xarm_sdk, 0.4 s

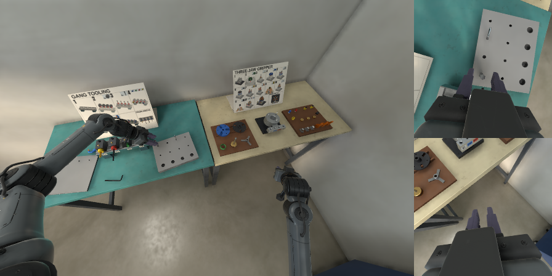R 531 -294 984, 61 -11 -79, -4 -99 11, 20. L 536 426 959, 30 -39 -87, -80 -60 0, 42. Base. Head 15 60. Camera 225 17 1676, 49 13 -86, 26 -97 0
right.set_servo_cartesian([531.4, -294.1, 983.8, 172.1, -37.3, 2.5])
right.set_gripper_position(184)
left.set_servo_cartesian([535.9, 426.4, 959.2, -179.8, -29.6, -53.1])
left.set_gripper_position(379)
base.move(0.0, 0.0, 0.0)
head.move(14.9, 59.5)

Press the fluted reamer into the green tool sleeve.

left.set_servo_cartesian([537.4, 427.1, 939.1, -180.0, -30.0, -53.0])
left.set_gripper_position(252)
base.move(-0.1, 0.1, 0.0)
